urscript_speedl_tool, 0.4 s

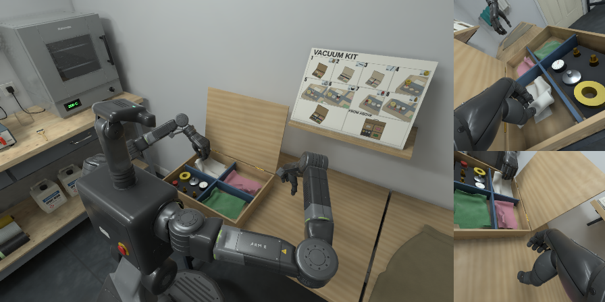R 204 715 699, 0 100 0, -25 0 97, 58, tips 15 10 125, 21 83 125, 4 83 125, -12 83 122, -28 86 110. L -176 818 1028, 8 99 -6, -80 10 59, 0, tips 15 -39 124, 21 -55 125, 4 -52 127, -13 -48 122, -28 -49 110. Base. Camera 903, -3 60 80, 100 6 0

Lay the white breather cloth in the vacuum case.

speedl(in_tool([0.001, 0.001, 0.000, 0.00, 0.00, 0.00]), a=5) # right
rq_move(100) # right
set_thumb([0.000, 0.000, 0.000]) # right
set_index([0.000, 0.000, 0.000]) # right
set_middle([0.000, 0.000, 0.000]) # right
set_ring([0.000, 0.000, 0.000]) # right
set_little([0.000, 0.000, 0.000]) # right
speedl(in_tool([-0.001, 0.020, 0.014, -0.10, -0.01, 0.00]), a=5) # left
rq_move(255) # left
set_thumb([0.000, 0.000, 0.000]) # left
set_index([0.000, 0.000, 0.000]) # left
set_middle([0.000, 0.000, 0.000]) # left
set_ring([0.000, 0.000, 0.000]) # left
set_little([0.000, 0.000, 0.000]) # left
set_base([0.000, 0.000, 0.000])
